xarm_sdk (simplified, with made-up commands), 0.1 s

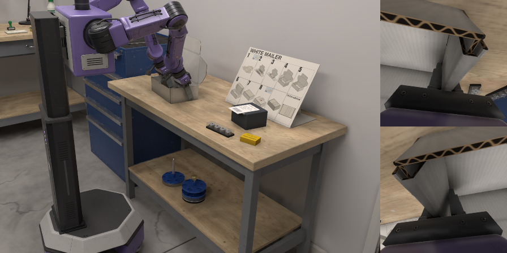R 535 -46 31, 42 2 -91, -3 100 1, 28. L 529 178 24, 41 1 -91, -3 100 0, 13. Base. Camera -316 -1701 670, 42 81 -40, 89 -45 2
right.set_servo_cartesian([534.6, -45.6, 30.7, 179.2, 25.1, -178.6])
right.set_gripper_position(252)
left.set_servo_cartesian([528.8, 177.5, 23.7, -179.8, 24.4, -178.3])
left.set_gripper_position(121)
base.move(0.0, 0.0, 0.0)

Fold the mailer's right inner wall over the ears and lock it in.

right.set_servo_cartesian([536.5, -50.2, 28.6, 180.0, 25.2, -178.3])
right.set_gripper_position(0)
left.set_servo_cartesian([530.0, 179.7, 17.8, -179.9, 25.0, -178.2])
left.set_gripper_position(85)
